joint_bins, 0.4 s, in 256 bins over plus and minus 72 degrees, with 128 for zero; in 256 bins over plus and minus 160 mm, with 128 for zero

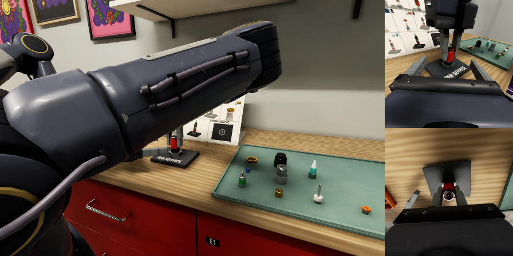R joints 21 67 65 82 -75 86 -123, 541 -98 62, 1 0 -100, -7 -100 0, 29. L joints 3 66 15 120 149 68 -31, 502 -60 64, 73 -68 -9, -68 -73 0, 110. Torso joints 530. Base. Camera 16 -403 288, 87 40 -29, 41 -91 -3

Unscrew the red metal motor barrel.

129 130 131 128 126 131 74 1 128 127 128 128 128 128 128 255 127 128 128 128
